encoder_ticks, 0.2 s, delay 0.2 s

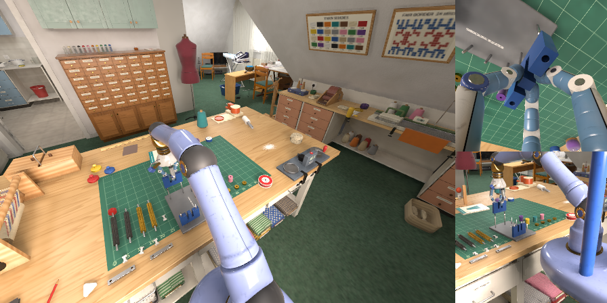R joints 3 49 12 56 -10 75 4, 660 34 166, 0 0 -100, 100 7 0, 12, tips 0 -18 147, 9 7 145, -10 7 144. Torso joints 591. Camera 15 106 750, 68 -42 -60, -52 -85 0
2077,2611,2187,2682,1939,2907,2092,12,0,-18,147,9,7,145,-10,7,144,591

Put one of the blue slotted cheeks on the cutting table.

2076,2606,2187,2667,1941,2927,2090,0,1,2,136,-2,-8,134,-1,-3,139,591
